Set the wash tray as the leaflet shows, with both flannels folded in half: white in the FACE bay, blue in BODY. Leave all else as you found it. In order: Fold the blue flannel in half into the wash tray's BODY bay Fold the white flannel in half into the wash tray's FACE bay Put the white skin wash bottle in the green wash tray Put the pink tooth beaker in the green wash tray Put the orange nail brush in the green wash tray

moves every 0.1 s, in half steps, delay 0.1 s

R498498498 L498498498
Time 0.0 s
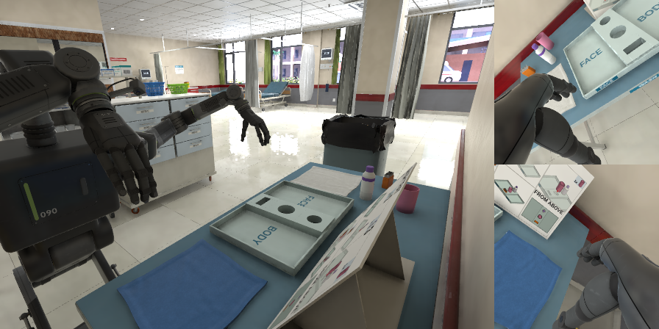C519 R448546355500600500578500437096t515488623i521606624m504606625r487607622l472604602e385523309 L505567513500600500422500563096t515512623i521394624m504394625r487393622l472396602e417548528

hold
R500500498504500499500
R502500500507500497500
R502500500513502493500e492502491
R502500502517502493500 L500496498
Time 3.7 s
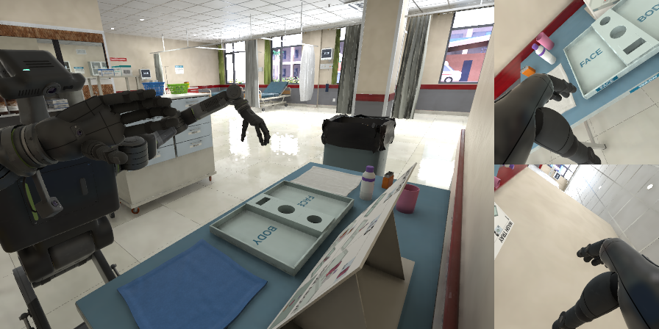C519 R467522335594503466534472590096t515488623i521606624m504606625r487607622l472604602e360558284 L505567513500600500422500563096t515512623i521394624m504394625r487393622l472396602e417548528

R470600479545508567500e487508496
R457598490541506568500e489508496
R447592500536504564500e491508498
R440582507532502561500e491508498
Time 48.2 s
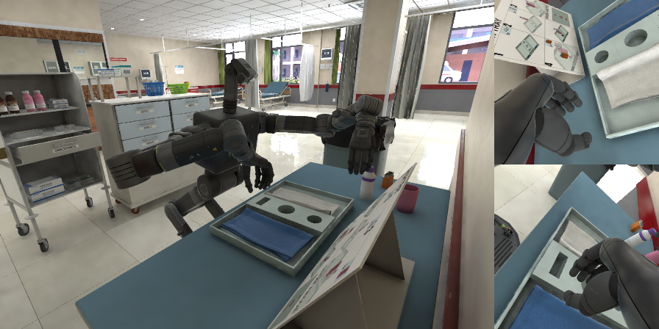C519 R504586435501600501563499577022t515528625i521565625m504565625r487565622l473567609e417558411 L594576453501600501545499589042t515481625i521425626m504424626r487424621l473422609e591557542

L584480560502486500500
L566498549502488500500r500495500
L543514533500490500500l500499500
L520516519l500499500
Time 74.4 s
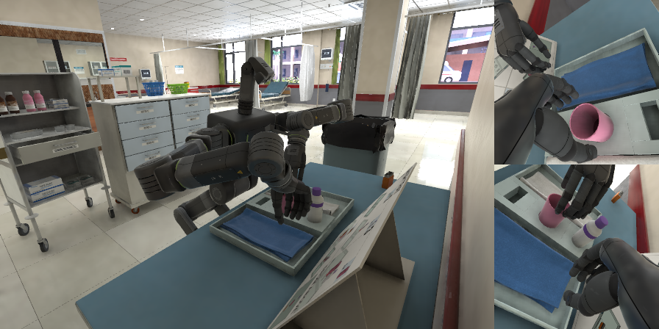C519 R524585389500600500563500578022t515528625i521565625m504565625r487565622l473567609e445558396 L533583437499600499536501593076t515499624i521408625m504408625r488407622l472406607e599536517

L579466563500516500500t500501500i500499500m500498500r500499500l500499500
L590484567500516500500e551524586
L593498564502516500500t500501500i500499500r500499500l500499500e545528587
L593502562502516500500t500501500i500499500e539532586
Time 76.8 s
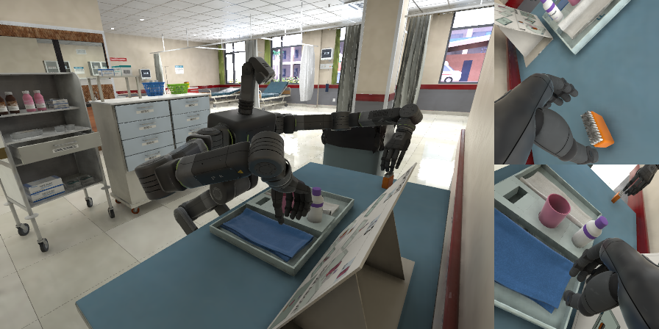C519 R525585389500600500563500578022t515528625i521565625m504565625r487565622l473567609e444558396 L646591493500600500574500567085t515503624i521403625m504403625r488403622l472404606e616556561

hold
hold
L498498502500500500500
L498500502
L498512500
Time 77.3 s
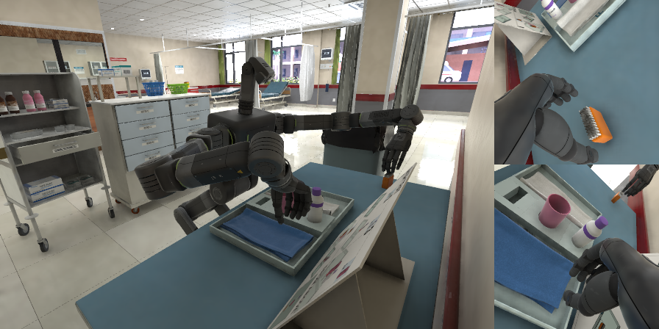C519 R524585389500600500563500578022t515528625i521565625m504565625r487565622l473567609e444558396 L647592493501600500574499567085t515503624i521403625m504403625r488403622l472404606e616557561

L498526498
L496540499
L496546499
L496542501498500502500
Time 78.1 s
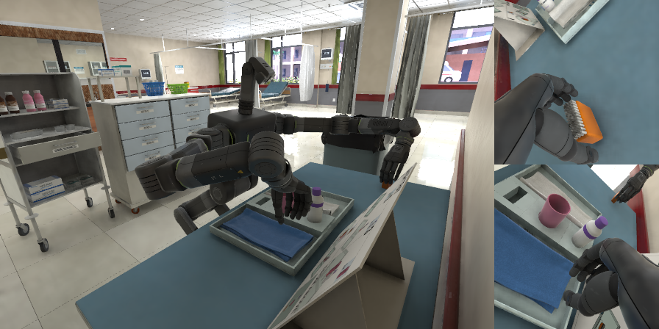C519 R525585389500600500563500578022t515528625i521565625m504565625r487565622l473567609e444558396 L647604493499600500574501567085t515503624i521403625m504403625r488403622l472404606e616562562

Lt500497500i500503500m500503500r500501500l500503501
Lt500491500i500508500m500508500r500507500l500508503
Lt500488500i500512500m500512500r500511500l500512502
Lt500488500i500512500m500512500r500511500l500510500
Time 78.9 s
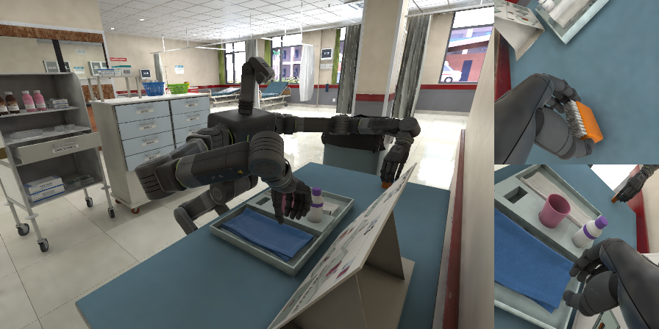C519 R524585389500600500563500578022t515528625i521565625m504565625r487565622l473567609e444558396 L647604492499600500574501567057t515489625i521418626m504417625r488420622l472417609e616562562

L498496502t502465491i499519497m500510498
L498478502t502464490i499523496m500514497r500502500l500502500
L500460502t502465491i499524496m500515497r500504500l500503500
L500448502t502467491i500523496
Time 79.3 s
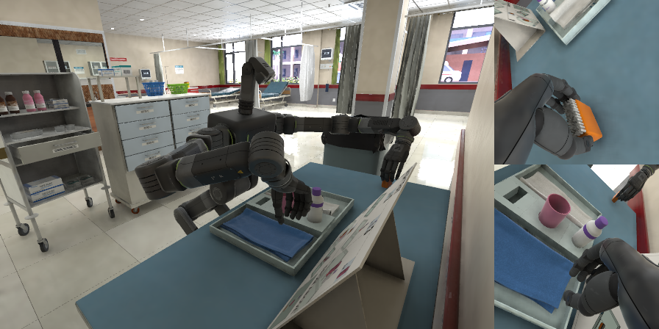C519 R525585389500600500563500578022t515528625i521565625m504565625r487565622l473567609e444558396 L647601493499600500574501567054t515485624i521417625m504416625r488421622l472420609e616561562

L498452502t502470493i500521497m501513498
L498468500t502474494i500517498m501512498
Lt501477495i499515498m500511498
Lt501479496i499514498m500510498
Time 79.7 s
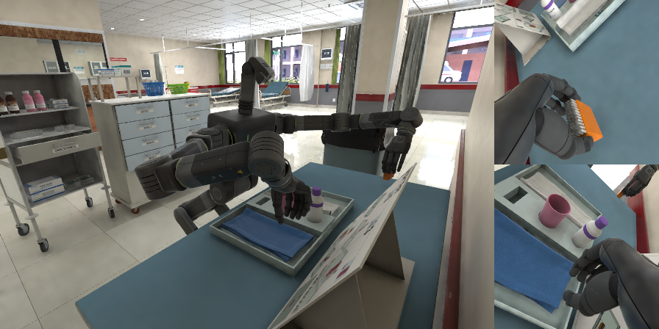C519 R524585389500600500563500578022t515528625i521565625m504565625r487565622l473567609e444558396 L647594492499600500574501567054t515486624i521417625m504417625r488424622l472422609e616558561

Lt501480497m500509499
Li500514499
L490492500t501479497
L473486495500500498500t501476496
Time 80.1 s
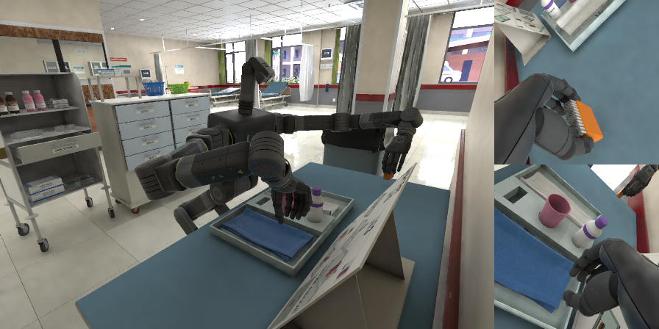C519 R524585389500600500563500578022t515528625i521565625m504565625r487565622l473567609e444558396 L647594492499600500574501567055t515487624i521418625m504417625r488424622l472422609e616558561

L447480488497500496500t502474495i500515498m500509498
L423480480495498497500t502473495
L405482473494498499500i499516498m500510498e497502539
L397484470494498499500e498500531
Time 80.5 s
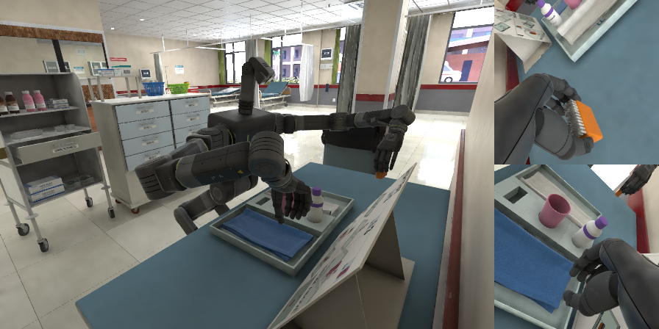C519 R524585389500600500563500578022t515528625i521565625m504565625r487565622l473567609e444558396 L635591489502600498574500568054t515487624i521418625m504417625r488424622l472422609e616558566

L393486469493496497500e497500527
L391486470493496497500e497500519
L393486469492498500500e500498508
L393486469492498500500
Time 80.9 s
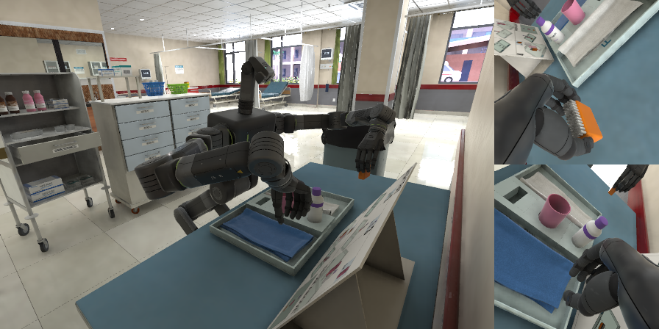C519 R524585389500600500563500578022t515528625i521565625m504565625r487565622l473567609e444558396 L613588482504600494572502569054t515487624i521418625m504418625r488424622l472422609e615558572

L391488470493496497500
L391486472493496497500
L389488472493498497500
L389488470493498497500e502482465
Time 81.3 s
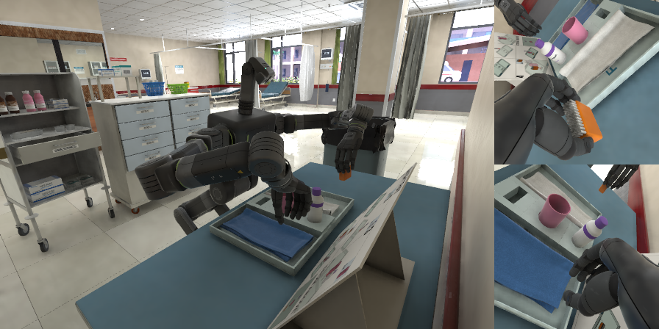C519 R524585389500600500563500578022t515528625i521565625m504565625r487565622l473567609e445559396 L588586475506599489571503571054t515487624i521418625m504418625r488424622l472422609e615556569

L391490470493498497500e502478457
L391490470492498500500e501478449
L391494472494496499500
L391492470493496497500
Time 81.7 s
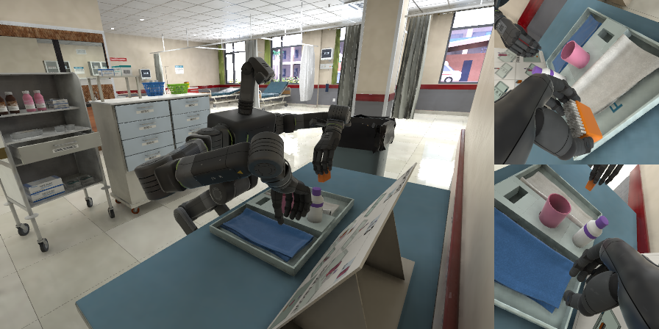C519 R524585389500600500563500578022t515528625i521565625m504565625r487565622l473567609e445559396 L566584468508598485569505572054t515487624i521418625m504418625r488424622l472422609e615552559

L389492470493498497500
L391494472493498497500
L393496471491496498500
L393498471491496498500e468468404
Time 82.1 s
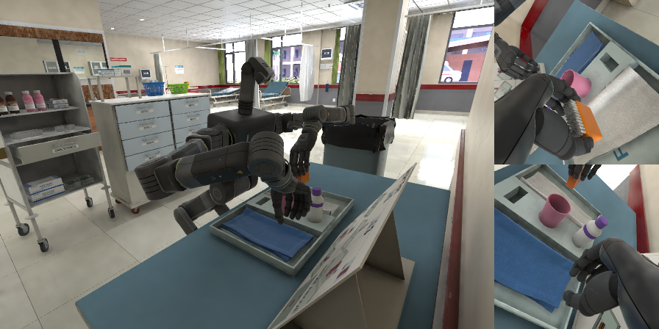C519 R524585389500600500563500578022t515528625i521565625m504565625r487565622l473567609e445558396 L543583461511597481568507573054t515487624i521418625m504418625r488424622l472422609e612546541

L393502471494498499500e459472400
L393506471494498499500e448478396
L397514472493496497500e444488398
L406524477493496497500e442496407
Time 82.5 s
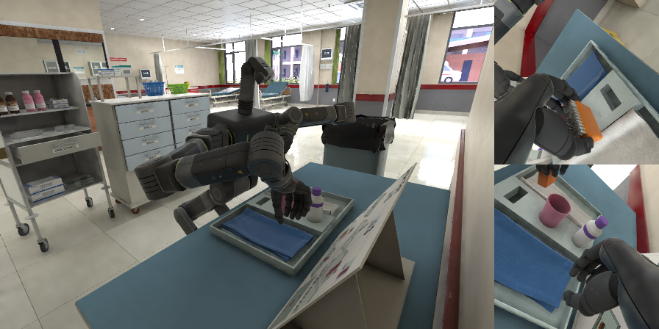C519 R524585389500600500563500578022t515528625i521565625m504565625r487565622l473567609e445558396 L522585455514596477566508574054t515487624i521418625m504418625r488424622l472422609e602541520

L426532483494498499500
L453534490496500499500
L479526496496500499500
hold
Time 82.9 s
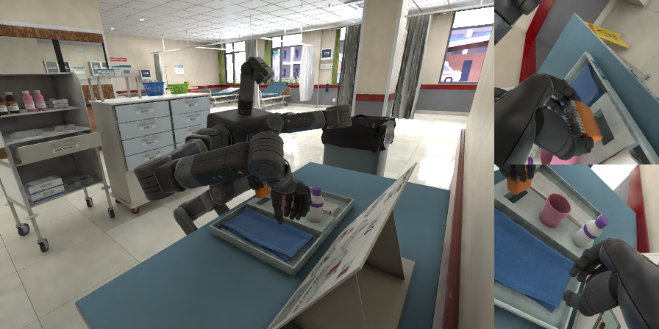C519 R524585389500600500563500578022t515528625i521565625m504565625r487565622l473567609e445558396 L511591452515596475566509575054t515487624i521418625m504418625r488424622l472422609e595542510

hold
hold
L498498502
L498500502
L500508502
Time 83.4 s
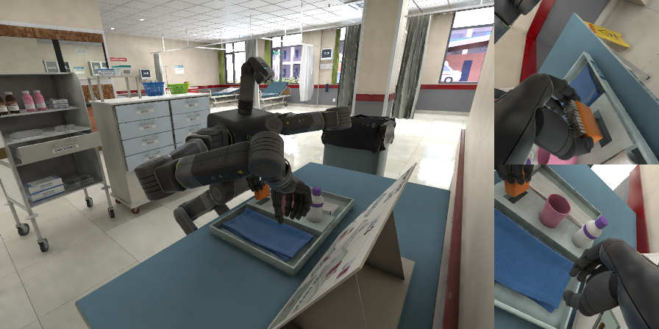C519 R524585389500600500563500578022t515528625i521565625m504565625r487565622l473567609e445558396 L510592452515595474566510575054t515487624i521418625m504418625r488424622l472422609e594544509

L504514501502498502500
L502514502
L501508504
L498504509
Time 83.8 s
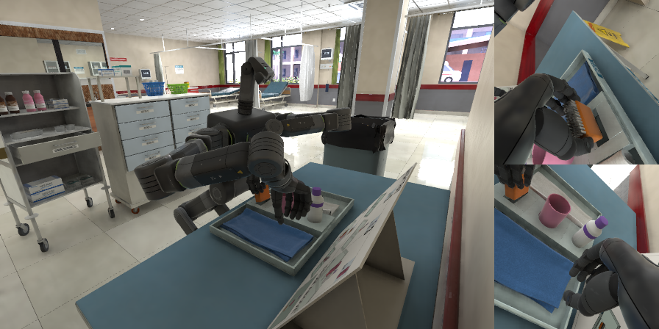C519 R524585389500600500563500578022t515528625i521565625m504565625r487565622l473567609e445558396 L511595452514596475565510575054t515487624i521418625m504418625r488424622l472422609e595545509

L498502513
L500500512
L500498510502500502500
L501498508505500505500
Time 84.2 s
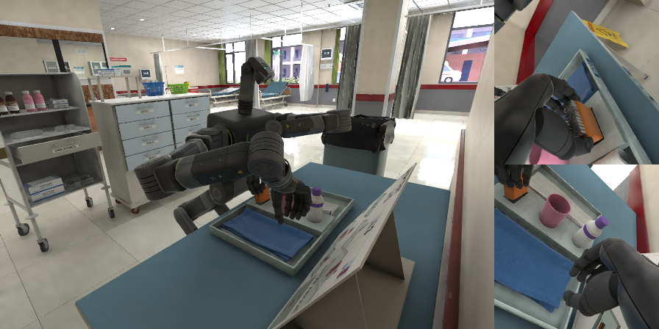C519 R524585389500600500563500578022t515528625i521565625m504565625r487565622l473567609e445558396 L511596453514596475565510575054t515487624i521418625m504418625r488424622l472422609e595546509

L501500504505500507500
L504502501508500509500
L506504499512500512500
L509506494517500513500
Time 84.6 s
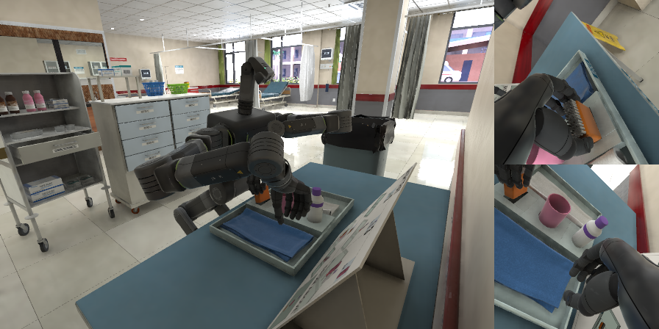C519 R524585389500600500563500578022t515528625i521565625m504565625r487565622l473567609e445558396 L511596453510597479565510576054t514487624i521418625m504417625r488424622l472422609e596547510

L508508490521500514500
L506508489520500510500
L504510489520500508500
L500512492515500503500
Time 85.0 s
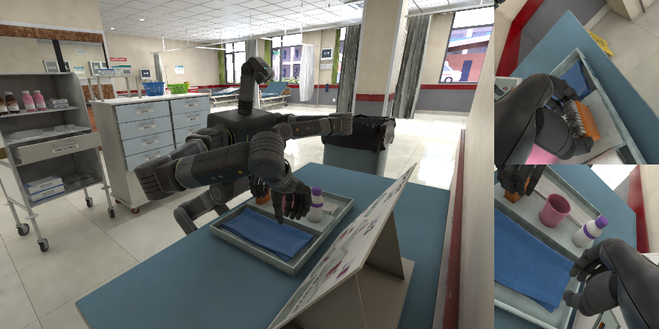C519 R524585389500600500563500578022t515528625i521565625m504565625r487565622l473567609e445558396 L512598452501600492564505577054t515487624i521418625m504417625r488424622l472422609e597550511

L501516494512500500500
L500516498
L500514500
L498508502
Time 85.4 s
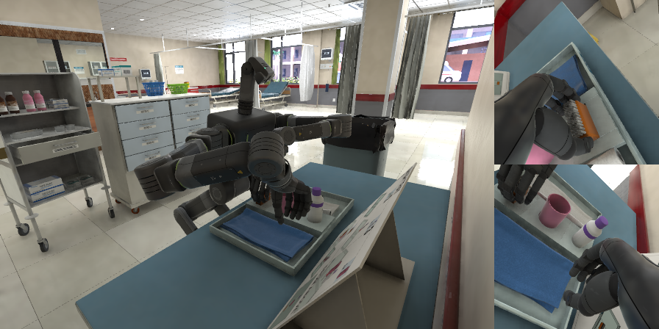C519 R524585389500600500563500578022t515528625i521565625m504565625r487565622l473567609e445558396 L512602450500600501564499577054t515487624i521418625m504417625r488424622l472422609e596552509

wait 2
L500502502
hold
R500494502t500494500i500506500m500506500r500506500l500506500 Lt501486498i500508499m500505499
R500488502t500493500i500508500m500507500r500508500l500507500 Lt499500500i500500501m500500501
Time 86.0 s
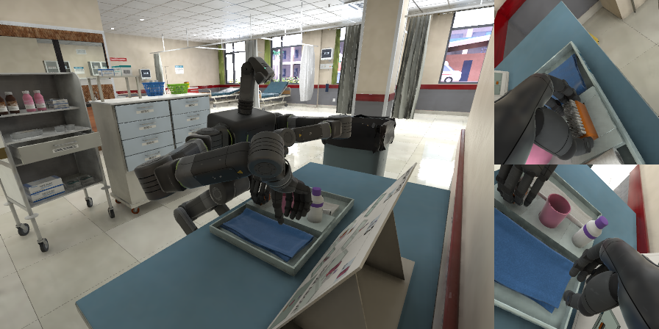C519 R524585389500600500563500578022t515528625i521565625m504565625r487566622l473568609e445558396 L512602450500600500564500577054t515487624i521418625m504418625r488424622l472422609e596553509

R498482502t500496500i500504500m500504500r500504500l500504500 Lt500501500i500499500m500499500r500499500l500499500
R499482504t500493500i500506500m500507500r500506500l500506500 Lt500501500i500498500m500498500r500498500l500498500
R499482504t500496500i500503500m500504500r500504500l500504500 L500490502t500501500i500498500m500498500r500497500l500497500e498488498
R501480504t500491500i500508500m500508500r500508500l500508500 L500470502t500502500i500497500m500497500r500496500l500496500e498476500
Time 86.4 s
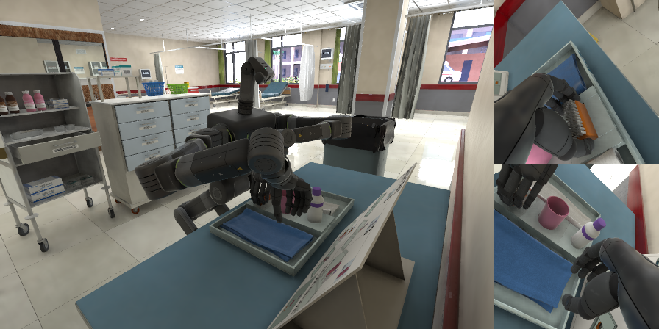C519 R524583389500600500563500578036t515522625i521572625m504572625r487573622l473575609e445558395 L512602450500600501564499577059t515490624i521416625m504416625r488423622l472421609e596553509

R500480502t500497500i500503500m500502500r500503500l500503500 L498446502t500507500i500494500m500494500r500491500l500491500
R500480502t500493500i500507500m500506500r500506500l500506500 L499428504t500510500i500491500m500491500r500485500l500487498
R501478504t500497500i500503500m500503500r500503500l500503500 L503418516t500505500i500496500m500496500r500491499l501494499
R501470504t500493500i500508500m500508500r500508500l500507500 L511412537t500506500i500494500m500494500r500491499l500494497
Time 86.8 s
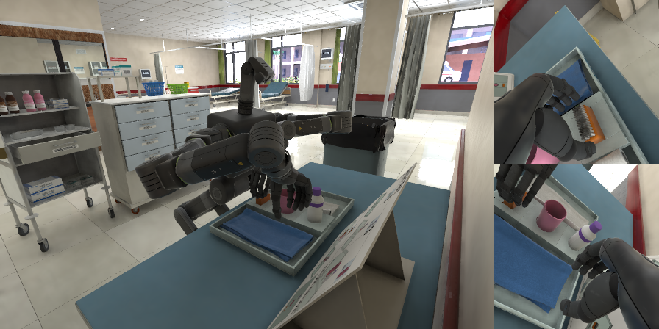C519 R524579389500600500563500578052t515513625i521580625m504580625r487581622l473583610e446557395 L512591450500600500564499577075t515498624i521407626m503408626r488410622l472408608e596545510

R499472504t500489500i500511500m500511500r500511500l500507499 L522418563t500505500i500495500m501495500r500494500l500495498
Rt500485500i500515500m500515500r500515500l500510497 L528432582t500505500r500494500l500494497
Rt501487500i500512500m500512500r500512500l500509496 L531446590t500504500i500498500m500497500r500496500e535470569
Ri500506500l500507497 L529454588
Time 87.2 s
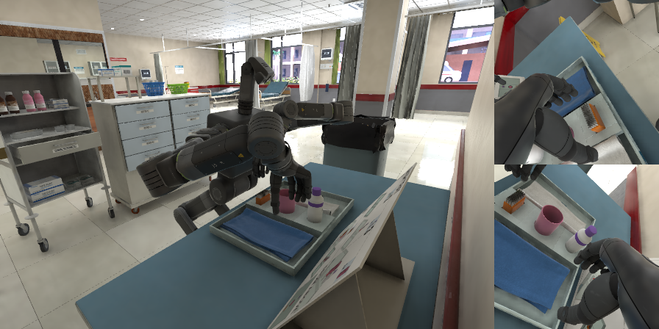C519 R524575389500600500563500578075t514502625i521592625m504592626r487593622l473590609e447556395 L516578461500600500564500577085t515503624i521402626m504403626r487403622l473404607e600539518

Rl499506498 L524460575r500499500
L517466560
L511476539
hold
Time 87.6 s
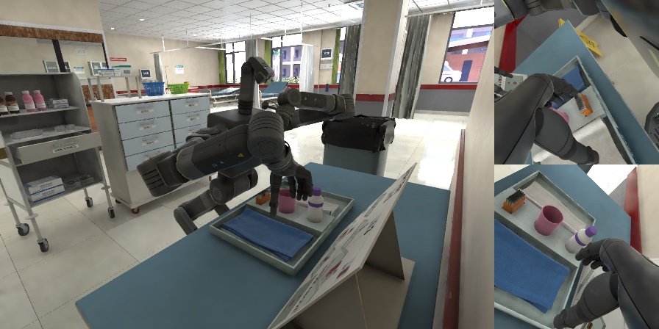C519 R524575389500600500563500578089t515495625i521598625m504598626r487599622l472598606e447556395 L521569476500600500564500577089t515505624i521401626m504401626r487401622l473405607e606535531

L501496506
hold
hold
L513508493t500497500i500502500m500502500r500503500l499499500
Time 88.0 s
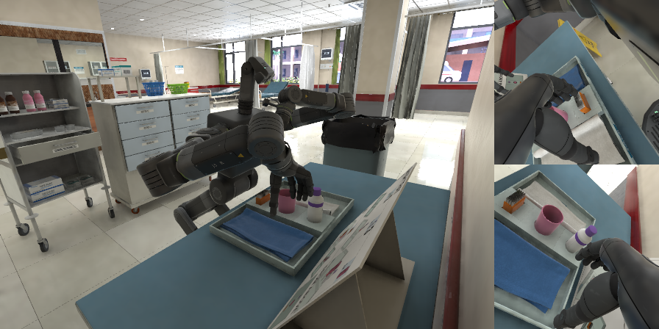C519 R524575389500600500563500578089t515494625i521598625m504598626r487599622l472599605e447556395 L522568478500600501564499577089t515505624i521401626m504401626r487401622l473405607e606534532

L528522485t500496501i500501500m500501500r500505500l499500500
L546538473t501484502i500507501m500504500r500505500
L559546465500498500500t500496500i500503500m500504500l500505502
L572554458t500495499i500507500m500509500r500507500l500510502e520556523
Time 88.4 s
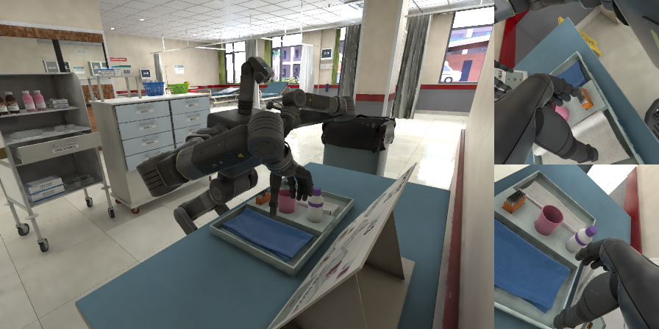C519 R524575389500600500563500578089t515494625i521598625m504599626r487599622l472599605e447556395 L528574473500600501564499577076t515496626i521406626m504404626r487406622l472405607e609542534

L577558457t500496499i500508499m500512500r500512500l500513502e517552523
L577562455498500500500t500492499i500509499m500512499r500512500l500513500e514554522
L575562455t500491500i500510500m500512500r500512500l500505500
L568564461t500490500i500512500m500512500r500512500l500505500
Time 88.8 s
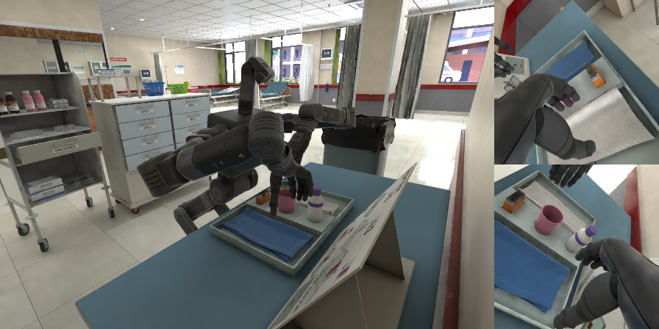C519 R524575389500600500563500578089t515494625i521598625m504599626r487599622l472599605e447556395 L542584465500600501563500577061t515491625i521415625m504416625r488417622l472420609e612550538

L557566467t500490500i500512500m500512500r500512500l500505500
L540566476t500490500i500511500m500505500r500505500
L526564487t500495500i500505500m500505500r500503500l500505500
L513552495t500496500i500504500l500504500
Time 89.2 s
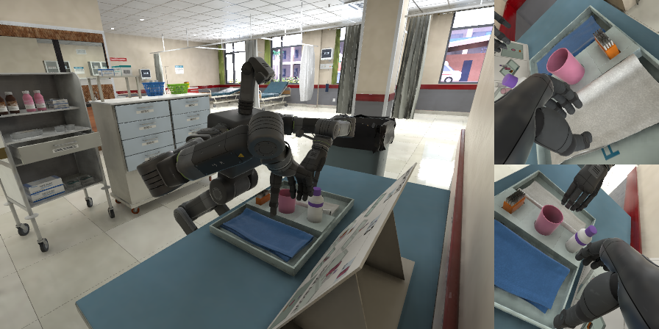C519 R524575389500600500563500578089t515494625i521598625m504599626r487599622l472599605e447556395 L554598457499600501563500577034t515479625i521429626m504430625r488431622l472426609e613561540

L504538501t500496499i500503499m500501499
L500526502t501488497i500507498m500503499r500501500
L498520502t500499500i501500500m500501500e500504502
L501510508i500498501m500500501
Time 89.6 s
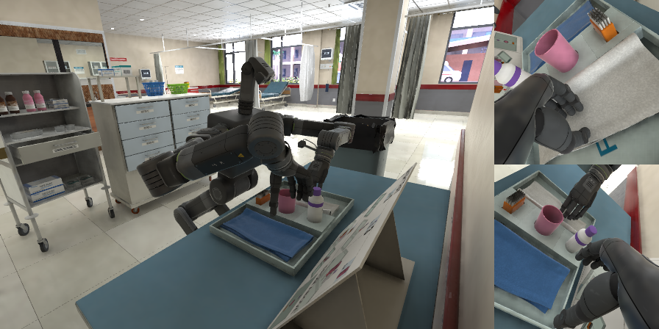C519 R524575389500600500563500578089t515494625i521598625m504599626r487599622l472599605e447556395 L556608456500600500563500577020t516469623i521436624m504433625r488432622l472430609e612566540

L507502513
L509500515i500497501
L509500515t499504501
L506500511m500499500
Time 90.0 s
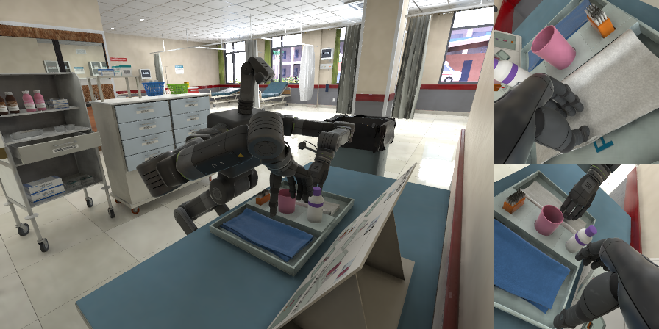C519 R524575389500600500563500578089t515494625i521598625m504599626r487599622l472599605e447556395 L557609458500600500563500577023t515471624i521434625m504433625r488432622l472430609e613566542

L503500507t499505501i500498500
hold
Li500497500
R500496502
L503500506t500505501
L506500511
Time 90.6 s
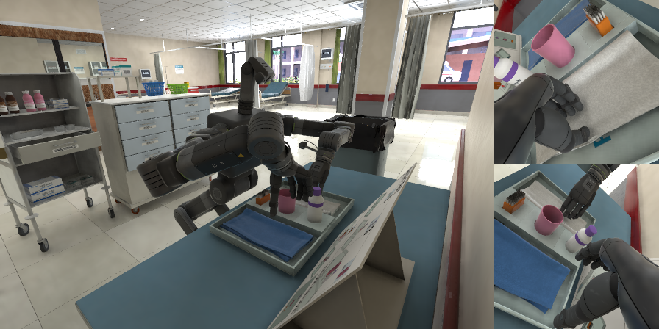C519 R524575389500600500563500578089t515494625i521598625m504599626r487599622l472599605e447556395 L558609459500600500563500577025t515473624i521433625m504432625r488432622l472430609e613566544

L509500515
L511500514t500505500
L511500514i501498501
L509500515
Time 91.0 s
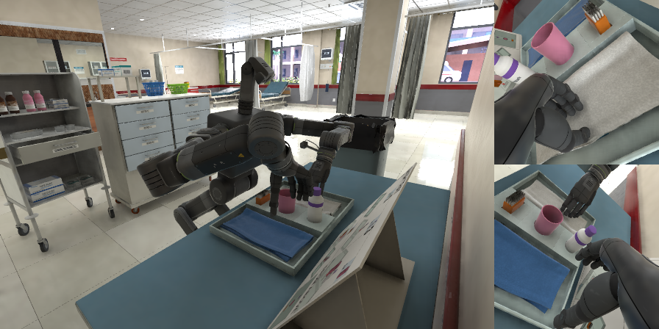C519 R524575389500600500563500578089t515494625i521598625m504599626r487599622l472599605e447556395 L559608461500600500563500577026t515473625i521432625m504433625r488432622l472430609e614566546

L507490513
L504472509t500498500i500502500m500501500r500504500l500505500
L499448506i500501500l500504500
L493428507t500498500m500499500r500501500l500501500
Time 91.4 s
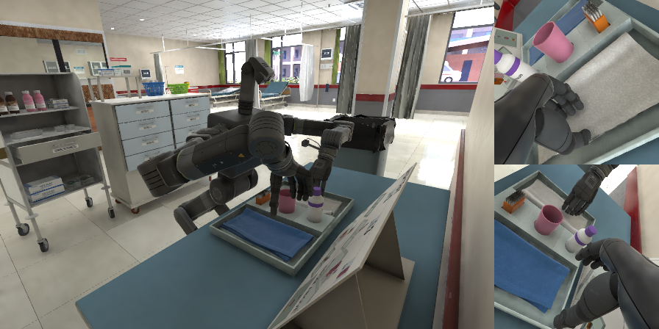C519 R524575389500600500563500578089t515494625i521598625m504599626r487599622l472599605e447556395 L561605463500600500563500577028t515475624i522432626m504433625r488434622l472433609e614564548

L486422515t500505500i499495500m500494500r500492500l500492500
L480426524t500510500i499490500m500490500r500489500l500487500e501456504
L475430531t500504500i500496500m500496500r500494500l500494500
L474434533t500506500i500494500m500494500r500493500l500493500
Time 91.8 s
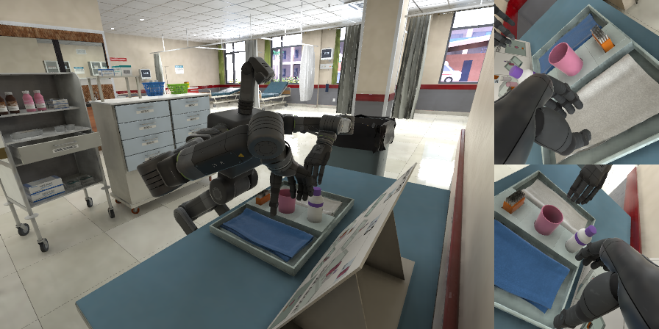C519 R524575389500600500563500578089t515494625i521598625m504599626r487599622l472599605e447556395 L558592465500600500563500577037t515479624i521427626m504427625r488428622l472426609e614558548

L474436533t500503500i500498500m500498500r500496500l500497500
L475436531t500508500i500492500m500492500r500491500l500492500
L477440529t500503500i500497500m500498500r500497500l500498500
L480448526t500507500i500493500m500494500r500494500l501494500
